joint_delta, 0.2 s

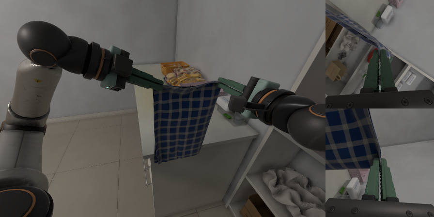R joints 122 24 -109 110 15 -33 -148, 519 98 1087, 69 72 -9, 25 -12 96, 3. L joints 62 70 -6 134 -89 85 152, 395 237 1093, 78 -40 -48, 61 27 75, 3. Torso joints 196. Head 32 33. Camera 115 47 1237, 71 45 -54, 53 -85 0

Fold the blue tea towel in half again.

R463477505471466496507502 L349527598505484437455502 E499500
